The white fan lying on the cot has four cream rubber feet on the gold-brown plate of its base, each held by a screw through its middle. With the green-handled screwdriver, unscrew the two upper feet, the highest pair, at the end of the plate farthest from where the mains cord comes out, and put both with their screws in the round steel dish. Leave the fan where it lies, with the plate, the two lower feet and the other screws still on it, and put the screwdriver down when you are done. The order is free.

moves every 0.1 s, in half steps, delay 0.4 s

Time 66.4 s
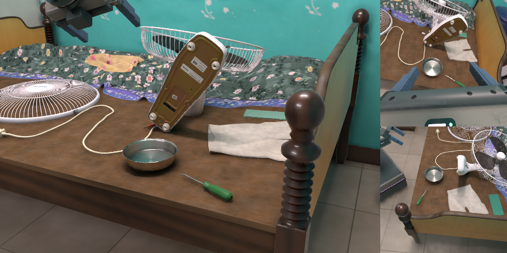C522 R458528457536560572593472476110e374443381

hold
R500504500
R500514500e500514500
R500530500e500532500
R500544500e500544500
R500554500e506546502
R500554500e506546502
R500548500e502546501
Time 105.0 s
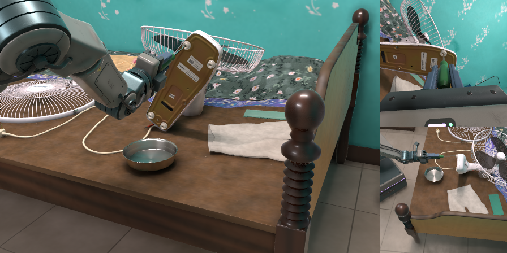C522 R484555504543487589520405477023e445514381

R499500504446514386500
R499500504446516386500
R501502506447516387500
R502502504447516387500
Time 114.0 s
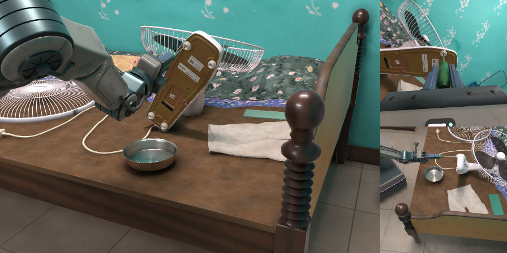C522 R484555504543487589529408472023e446516379

R499500504444514388500
R499502504446516386500
R498502506446516386500
R501502506447516387500
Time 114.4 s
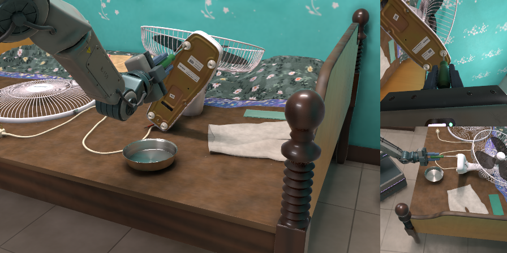C522 R484555504543486589454412508023e436505391

R502500504444516388500
R502500504444516388500
R502502504444516388500
R501502506447516387500
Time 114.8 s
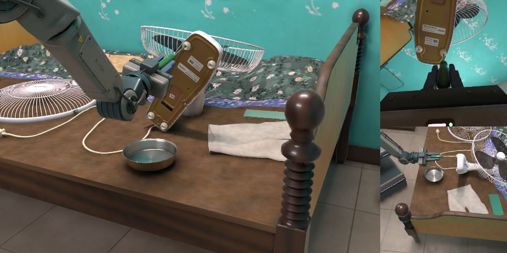C522 R484555503543485589411477539023e429501400

R502502504446516389500
R502500504444516388500
R502500504444516388500
R501500506446516386500
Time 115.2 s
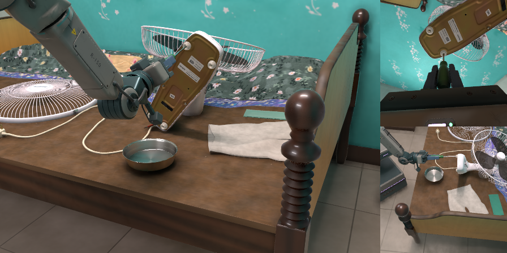C522 R485555503542485589431559542023e423498408

R501500506447516387500
R501500506446516389500
R499500504446516389500
R499500504444516388500
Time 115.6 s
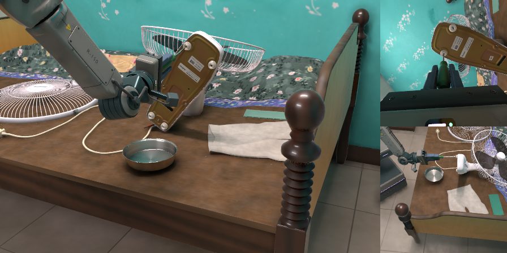C522 R485555503542486589500599516023e417497414

R499500504446514386500
R499500504446514386500
R499500504457510411500
R501500506477506453500
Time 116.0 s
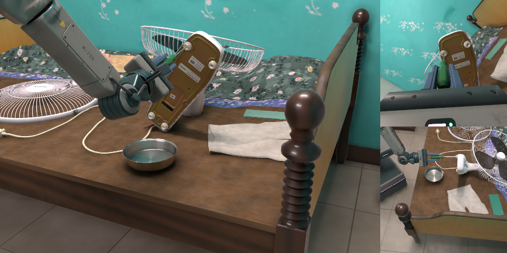C522 R486555502543486589568570478023e412497421

R501502506
hold
R499502504
hold
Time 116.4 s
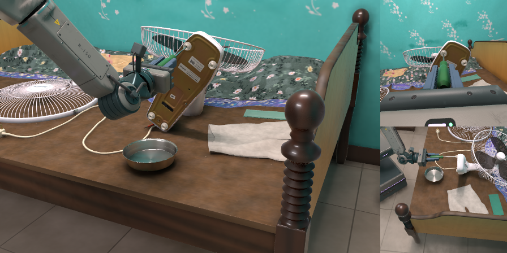C522 R486554502542487590591503458023e406498427

R502502501
R504504495
R503504493
R502502491
R499502489498500499500
R497502487502498507500
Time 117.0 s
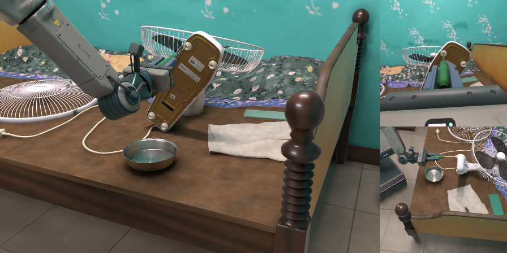C522 R486554502543486589590501457023e406499428

R494502488519494544500
R494500488539488586500
R496500492549484607500
R498500496550484613500
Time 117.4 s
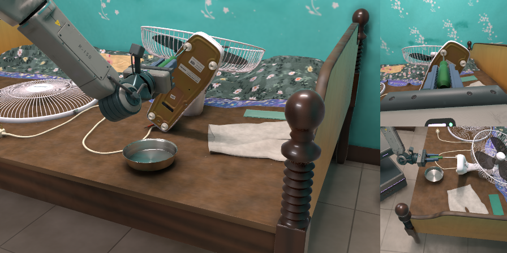C522 R486555501542487590591500458023e406498427

R500502500550484613500
R498500499550482613500
R499502502552482614500
R499500502552484614500
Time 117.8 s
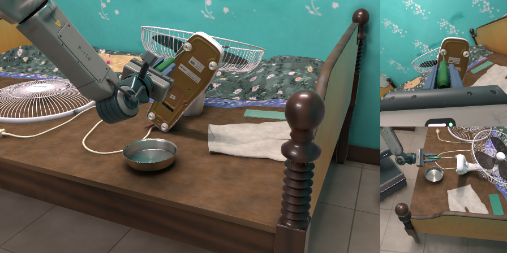C522 R485555499542487590581551470023e409497422

R499500502550484613500
R498500499550482613500
R497500500552482614500
R497500500552484614500
